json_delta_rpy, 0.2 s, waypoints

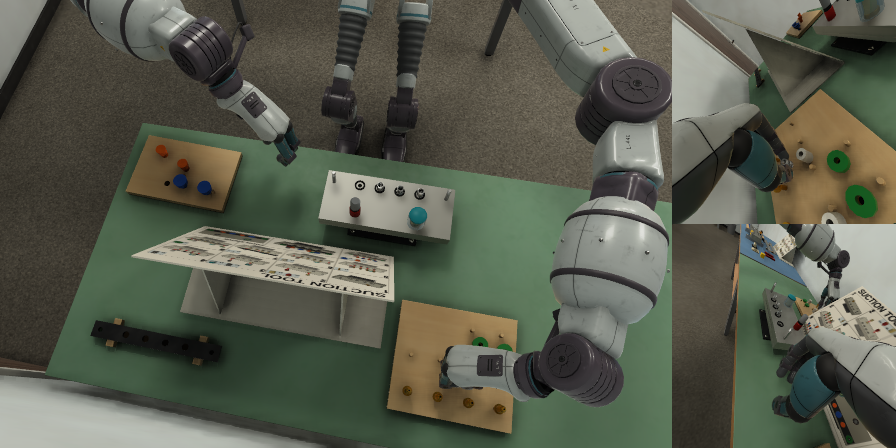R 576 -148 899, 0 0 -100, 53 85 0, 32, tips 21 32 153, 34 84 155, 9 85 154. L 975 292 857, 21 1 -98, 0 100 0, 0, tips 21 -43 153, 24 -73 155, 9 -54 84. Base. Camera 1052 104 1772, -35 -10 -93, -19 98 -3

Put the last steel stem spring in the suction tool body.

{"right": {"position": {"x": 0.3, "y": 0.8, "z": 0.6}, "rotation": {"roll": -0.1, "pitch": 0.0, "yaw": 0.3}, "thumb": {"thumb_x": 0.2, "thumb_y": 0.0, "thumb_z": -0.9}, "index": {"index_x": 0.0, "index_y": -0.1, "index_z": 0.0}}, "left": {"position": {"x": -0.5, "y": 0.0, "z": 23.1}, "rotation": {"roll": 0.0, "pitch": 0.1, "yaw": 0.0}, "grip": 0.01, "thumb": {"thumb_x": 2.0, "thumb_y": -4.0, "thumb_z": -1.0}, "index": {"index_x": 0.9, "index_y": 5.4, "index_z": -1.5}, "middle": {"middle_x": 0.0, "middle_y": -0.2, "middle_z": 0.7}}, "base": {"forward": -0.2, "left": -0.3, "turn_left": 0.0}}
